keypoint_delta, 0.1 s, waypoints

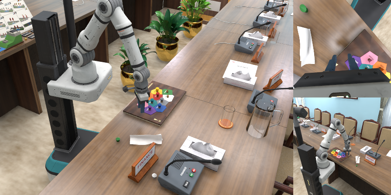R 0 1016 1276, 1 100 0, -32 0 95, 36. Base. Camera 1105, 2 59 81, 100 -3 0

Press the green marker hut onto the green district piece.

R455500430496501500501501501 B500500500
